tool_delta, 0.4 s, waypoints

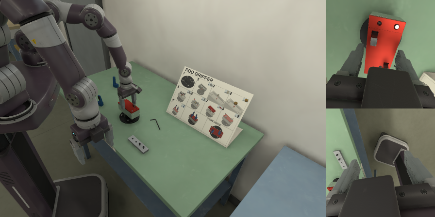R -200 516 432, 0 100 0, -69 0 -72, 94. L -176 706 928, 0 100 0, 72 0 69, 67. Base. Camera 1602, 2 62 79, 100 -3 0

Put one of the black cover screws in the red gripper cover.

R500500500 L498500484500500501500
